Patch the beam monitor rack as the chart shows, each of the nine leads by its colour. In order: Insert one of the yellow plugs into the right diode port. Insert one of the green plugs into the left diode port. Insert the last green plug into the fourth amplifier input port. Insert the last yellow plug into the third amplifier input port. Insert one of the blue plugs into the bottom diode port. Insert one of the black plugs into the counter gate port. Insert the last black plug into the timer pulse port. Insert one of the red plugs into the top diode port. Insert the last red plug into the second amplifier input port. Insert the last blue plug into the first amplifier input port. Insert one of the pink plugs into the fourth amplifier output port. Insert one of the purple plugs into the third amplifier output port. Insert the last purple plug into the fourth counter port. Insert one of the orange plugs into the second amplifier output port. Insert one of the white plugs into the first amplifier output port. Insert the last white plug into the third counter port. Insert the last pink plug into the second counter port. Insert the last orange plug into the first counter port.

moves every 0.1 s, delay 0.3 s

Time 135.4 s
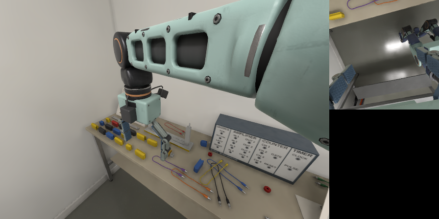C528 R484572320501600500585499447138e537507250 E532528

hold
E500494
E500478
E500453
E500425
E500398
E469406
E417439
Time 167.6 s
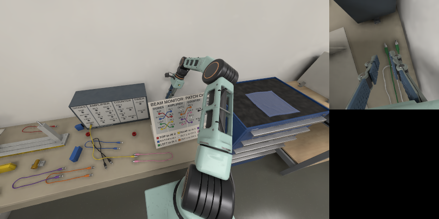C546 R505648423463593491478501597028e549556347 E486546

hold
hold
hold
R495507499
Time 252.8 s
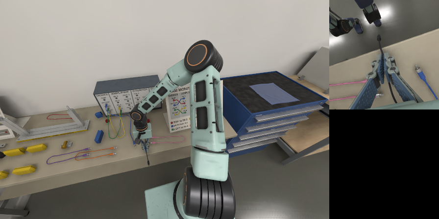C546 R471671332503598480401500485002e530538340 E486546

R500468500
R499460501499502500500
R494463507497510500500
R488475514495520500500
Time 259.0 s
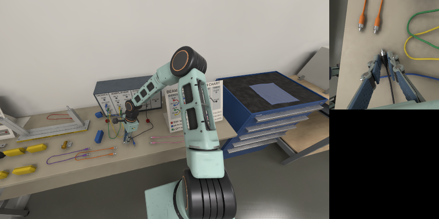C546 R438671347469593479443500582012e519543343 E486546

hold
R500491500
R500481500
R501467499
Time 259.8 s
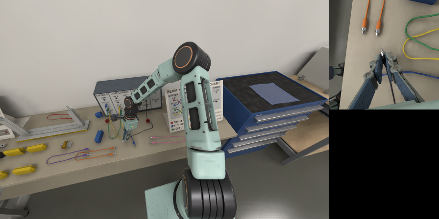C546 R438663346469593480444499583010e522538340 E486546

R541455509494519508500
R549464515494523509500
R551474521495525507500
R551486529497527504500
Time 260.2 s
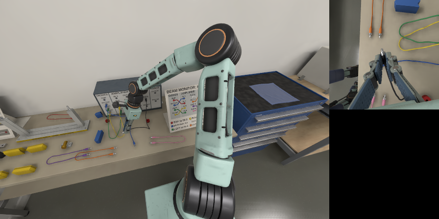C546 R446640349461590482456499590010e537525329 E486546

R551495535499528499500
R550499538499530496500
R546500536498531494500
R532502534498531493500
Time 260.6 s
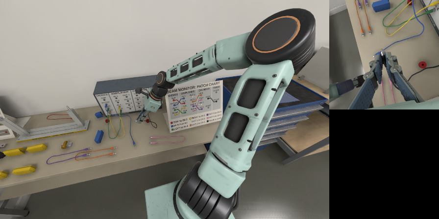C546 R470628360447585496497502600010e559517310 E486546

R518502534499531493500
R504502532499531493500
R495502529499530493500
R488501531499530492500e452497510
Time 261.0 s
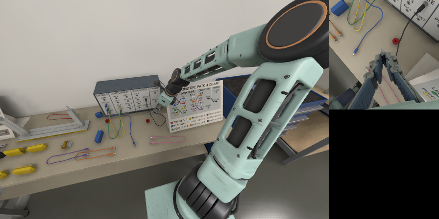C546 R486628376457589516542504591010e550511304 E486546

R483500534499528492500e457504517
R483505538499529493500e457511524
R486513540499530494500e456518529
R499528531501526498500e467519526
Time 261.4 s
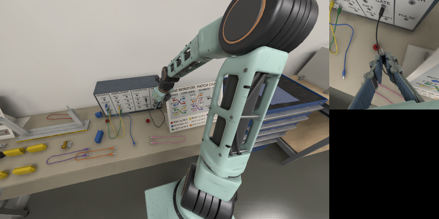C546 R484630389477593528577500564010e531510309 E486546

R515543518504519504500
R518541512505511506500
R510529515504505504500
R501514513
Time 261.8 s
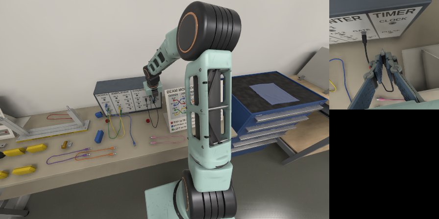C546 R481638403494594533595495529010e519518320 E486546

R499506506
R500501501500500501500
hold
hold
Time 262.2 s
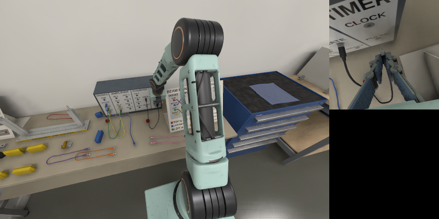C546 R485649408492593537598499522010e517522325 E486546

R499500504500499500500
R498499508
R497500510
R497500510
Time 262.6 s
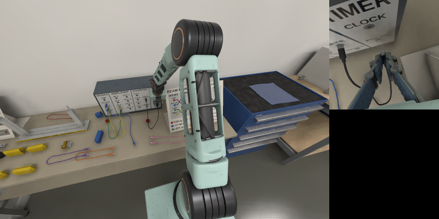C546 R485649409491592537597500522010e518522326 E486546

R498500509
R498499508
R498499509
R498499511
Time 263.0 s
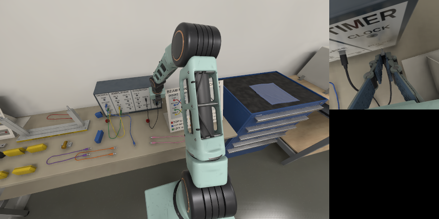C546 R484649412491593537597500523010e518524327 E486546

R498501511
R498502511
R498499511
R498497511
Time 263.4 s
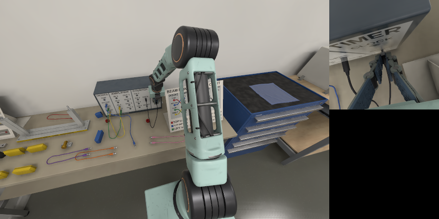C546 R483649415492593536597500523010e518526330 E486546

R498498509
R498500509
R499500507
R500500504
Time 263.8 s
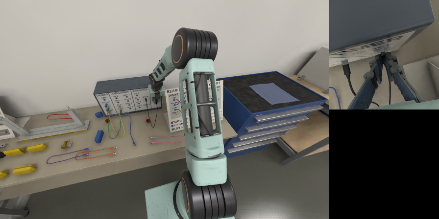C546 R482649417492593535597500523010e518527331 E486546

R500500500
R501500497
hold
hold
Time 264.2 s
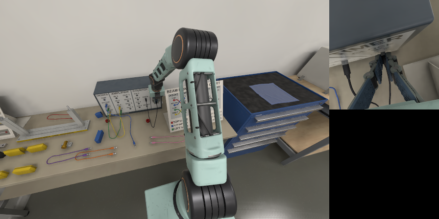C546 R482649417491593536597500523010e518527331 E486546

R501499497499500500514
hold
hold
hold
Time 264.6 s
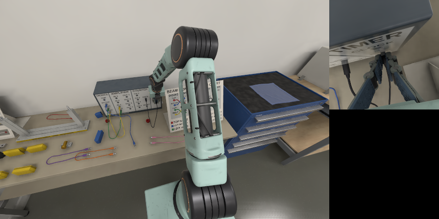C546 R483649416491592537597500523010e518526329 E486546

hold
hold
hold
hold
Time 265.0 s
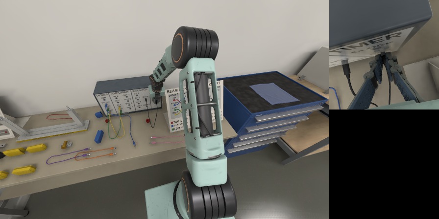C546 R483649416491592537597500523011e518526329 E486546

hold
hold
hold
R501494496500500500503
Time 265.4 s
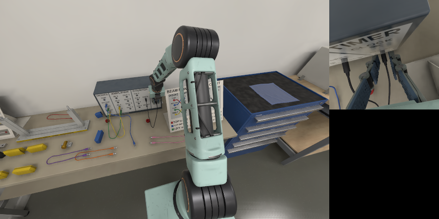C546 R483649415491593537597500523025e518526329 E486546

R502486490
R501478480500502499500
R497474472499504498500
R484466472496511497500
R474460475494519496500
